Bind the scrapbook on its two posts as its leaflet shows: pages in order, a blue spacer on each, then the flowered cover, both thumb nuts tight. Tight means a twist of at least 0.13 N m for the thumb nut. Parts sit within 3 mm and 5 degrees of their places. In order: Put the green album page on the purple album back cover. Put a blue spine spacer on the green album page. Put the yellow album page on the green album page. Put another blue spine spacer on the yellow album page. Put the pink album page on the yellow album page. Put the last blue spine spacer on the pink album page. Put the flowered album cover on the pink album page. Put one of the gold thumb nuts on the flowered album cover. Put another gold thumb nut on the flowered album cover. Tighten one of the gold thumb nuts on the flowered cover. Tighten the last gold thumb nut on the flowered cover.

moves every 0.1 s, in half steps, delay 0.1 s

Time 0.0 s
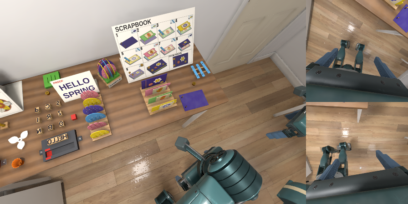C569 R623630277501600500581499558110e687608255 L537623243501600500581499559110e482582194

hold
R500494500e500494500 L500494500
R500480500e500480500 L500480500e500480500
R500466500e500466500 L500464500e500466500
R500454500e498460505 L500454500e502458499
R500450500e495462507 L500452500e502456499
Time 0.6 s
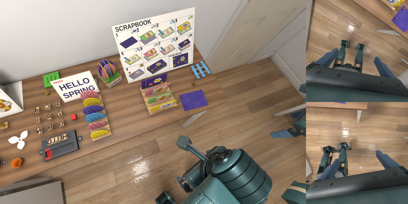C569 R623624277501600500581499558110e687604255 L536617243501600500581499559110e482578194

R500454500e496462506 L500454500e502456499
R498464501e502460499 L500464500e498460501
R498480501e505464493 L500480500e496472502
R500494500
hold
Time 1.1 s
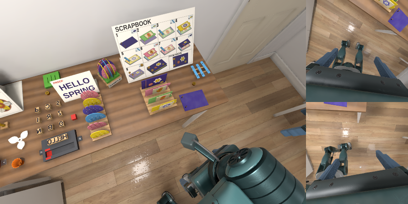C569 R623615277501600500581500558110e686593255 L537608243501600500581499559110e482567194

hold
hold
hold
B504499496
B513497486
B525494473
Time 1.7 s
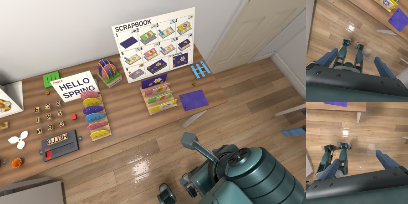C569 R624615277501600500581499558110e687593255 L537608244501600500581499559110e482567195

B537490460
B547487449
B553485441
B557484436
B559483434
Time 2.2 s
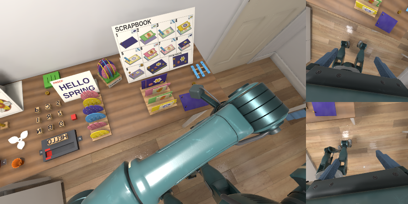C569 R633615290501600500590499544110e692593258 L542608271501600500589499545110e480567232

B559483435
B554484440
B547486448
B539489457
B528493468
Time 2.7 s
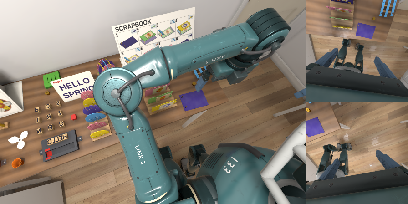C569 R651615306500600500598500522110e701593260 L558608309501600500597499523110e489567284

B516496481
hold
hold
hold
hold
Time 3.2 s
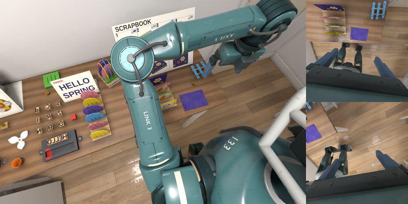C569 R657615308500600500599500516110e703593260 L564608318501600500599499516110e493567298

hold
hold
hold
hold
R499502503501502502500
R496506506500508504500e499508507
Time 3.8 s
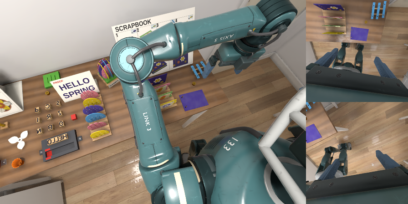C569 R657615308501600500599499516110e703593260 L564608318501600500599499516110e493567298

R493512513499514507500e500516513
R487518520498520510500e501524520
R484522526497524513500e501530524
R478524531494528514500e497532530
R470528535492532515500e495534538
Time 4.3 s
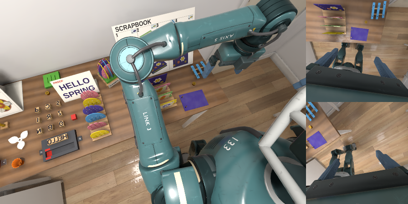C569 R654618312494600499600506503110e703598264 L564608318501600500599499516110e493567298

R464532540492536515500e492538542
R457534544491538513500e487534549 Le502498499
R446534545487540511500e484528557
R440530546486540507500e478520563 Le502498499
R436532546487540504500e472514565
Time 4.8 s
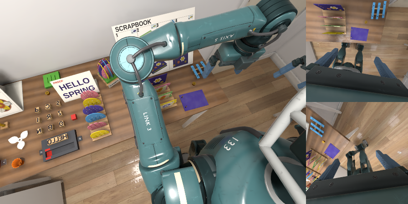C569 R643627323479598495592518466110e700607277 L564608318501600500599499516110e493566298

R433530545487540500500e467508568
R431528541488538495500e464498567
R434526538491538491500e463488561
R436524534492538488500e459482561
R443522533496536487500e457476557
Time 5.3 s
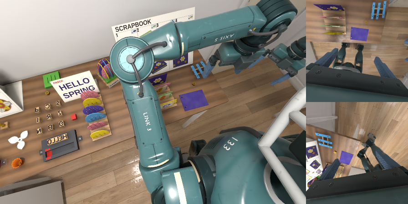C569 R626635334478597491575511435110e691608296 L564608318501600500599499516110e493566298

R451520531499534485500e459472547 Le500498500
R459518525501532484500e462468539
R467516523503530483500e465466533
R473512522505526484500e469466527
R481508521507522487500e472470521
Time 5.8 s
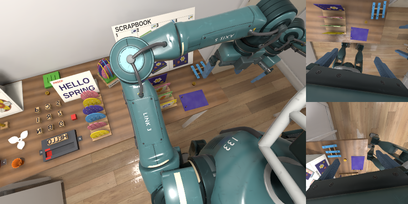C569 R612641343491599494548499413110e680600309 L564608318501600500599499516110e493566298

R487506515506518490500e479480515
R492504511503514492500e485484510
R495502507502508495500
hold
hold
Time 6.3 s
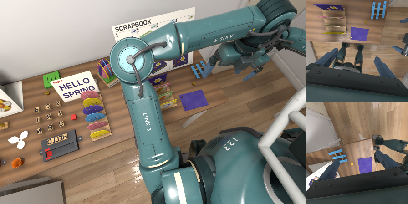C569 R608642347500600499534499406110e674595313 L564608318501600500599499516110e493567298

hold
hold
R500524500 L471524501500480500460
R503548501 L442550500500458500460
R501566502 L423562503500434500460
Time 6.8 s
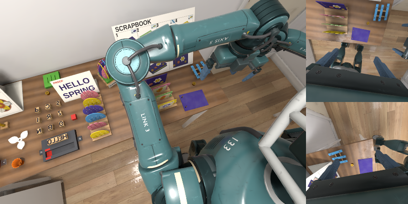C569 R608646347500600499534499406110e674596313 L560611318501600500596500527103e491567297

R500572500 L419566503500416500460
R500566500 L420568502500410500460
R499552498 L424568500500408500460
R499528498 L425566502500408500460e440516465
L421562504500408500464e443516462
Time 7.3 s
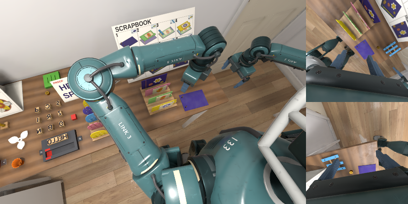C569 R608662347500600499534499406110e675603313 L539630318501600500548499588058e471574290

L417562504500408500500e444522459
L416566502500412500500e447528457
L419566503500428500500
L423564503500448500500
L446560500500472500500
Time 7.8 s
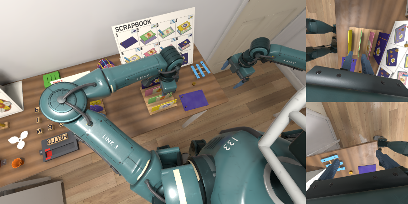C569 R608663347500600499534499406110e675603313 L519646320501600501477499597027e456581279

L472552498
L490530498
hold
L500500500
hold
L500504500
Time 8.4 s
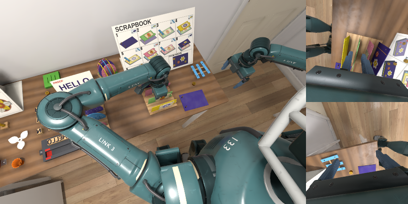C569 R608662347500600499534499406110e675603313 L511657319501600501465499594027e451587275

L496520497
L491536496
L494544496
L499542498e504508509
L502526499e504504507
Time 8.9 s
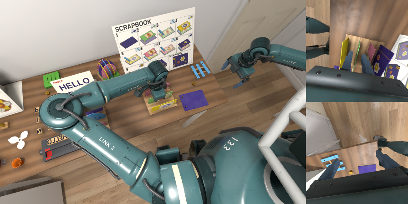C569 R608662347500600499534499406110e675603313 L510663319500600501465500594027e451590276

hold
hold
L500500500500500500474
hold
hold
hold
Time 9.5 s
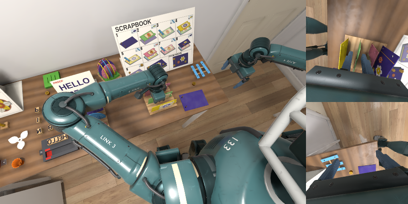C569 R608662347500600499534499406110e675603313 L510667319500600501465499594027e451590277

hold
hold
hold
hold
hold
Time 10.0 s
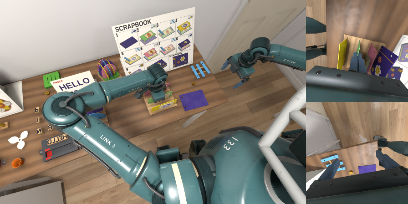C569 R608662347500600499534499406110e675603313 L510667320500600502465498594001e451590277

R502500499
hold
hold
hold
R471488487508500503500 L504484494
R442476473514498506500 L502468495495500498500
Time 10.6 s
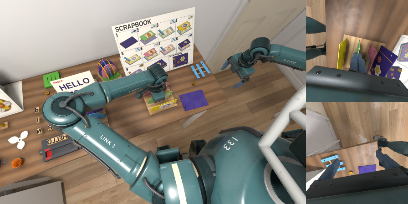C569 R608662347500600500534500406110e675603313 L510667320500600502465498594000e451590276

R426470468522496509500 L502454495489498496500
R422468470528494511500e475482517 L503446496481496494500
R420466470531494513500e467476519 L504442496475496490500
R420464470531494513500e462480521 L505440493471494487500
R420460470531494513500 L505440493468492485500
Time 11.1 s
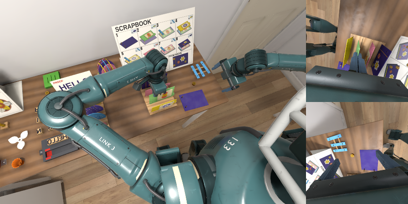C569 R587654339490596524537526411110e668599318 L510653318505599488462513592000e452586276

R419458471530496514500 L506440495466492486500
R419460471530496514500 L511446504469494487500
R419460471530494514500 L519452515469494487500
R418460470530494516500 L527462527468494485500e538498546
R417460468530494516500 L534474537470492484500e546502551
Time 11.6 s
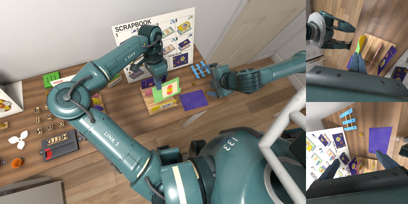C569 R564643331476583550535555425110e651594325 L514638320520589459460545580000e456585281

R419462467530494516500 L535482538476494487500
R423466467530494514500 L531488536485496492500
R428474476524496513500 L524490530491498496500
R432484489516498510500 L516494523
R447502506509498504500 L506498513
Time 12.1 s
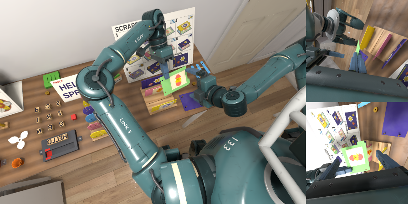C569 R545634323464565567530576442110e626589328 L521633329529579446462561569000e468586293

R463514516503498501500 L502500504
R482512513
R496504504
hold
hold
hold
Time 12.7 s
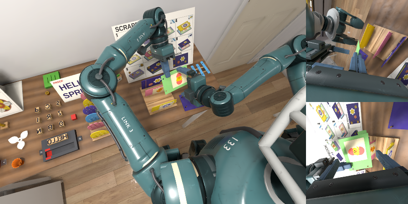C569 R536636325462562569529579445110e619590328 L522633331529579446462561569000e470586295

R491512513
R483522524
R479524526
R482520522
R489512514499502503500
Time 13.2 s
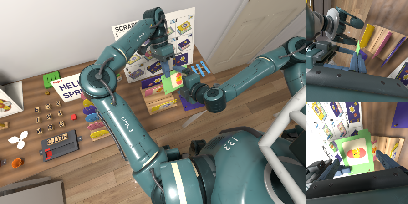C569 R533640330462562569529579445110e618593328 L522633331529579446462561569000e470586295

hold
R500500500500500500500
R500500500500500500470
R500500500500500500500
hold
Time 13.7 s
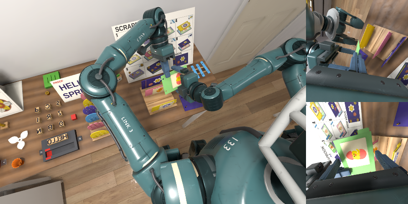C569 R532641331462562569528579445101e618594328 L522633331529579446462561569000e470586295

hold
hold
hold
L500500500500500500526
hold
hold
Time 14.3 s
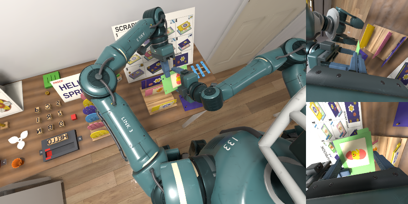C569 R532641331462562569528578445093e618594328 L522633331530579446462561569000e470586294

hold
hold
hold
R504502500499500498500 L498498501503500501500
R522510500489502496500 L494488510506502504500
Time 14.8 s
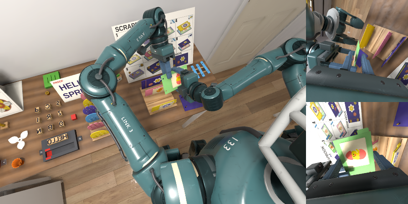C569 R532641331462562569528578445093e618594328 L522633331529579446462561569027e470586294

R544520498480504492500 L489480514513504507500
R561526496472506489500 L484490499521506512500
R567526496469508487500e559500502 L479510477530506514500
R569524495468508485500 L480530461532506515500
R570522492468508485500 L486542453530506514500
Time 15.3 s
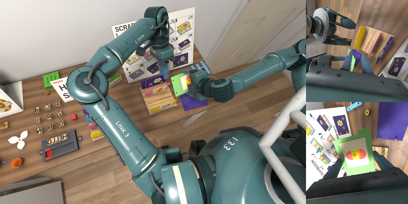C569 R546647331472579555531561427093e629595329 L518633329519590461460543581027e466582290

R570526492467508487500 L489546452530508514500
R565532492467508487500 L488544450531508513500
R559536493468508485500 L486544449531506513500e464494451
R552542492468508485500 L487546451531506513500
R543558492469508487500 L491544455525506510500
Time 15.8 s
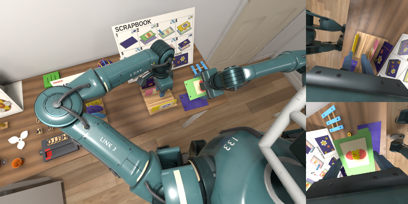C569 R564655328487595529531532410093e644598328 L515645315505599490462511592027e454581276

R530570494469508487500 L495542462517504507500
R517580494469506487500 L497538477509502504500
R508582494474506488500 L502532490
R504568496483504493500 L503520496
R504546498492502497500
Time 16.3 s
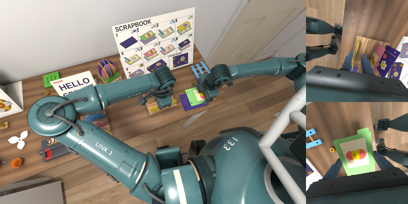C569 R570673326498600503527504404093e645609328 L514655308500600501465499593027e450583272

R502524499
hold
R500500500500500500500
hold
R498500501
R490502498
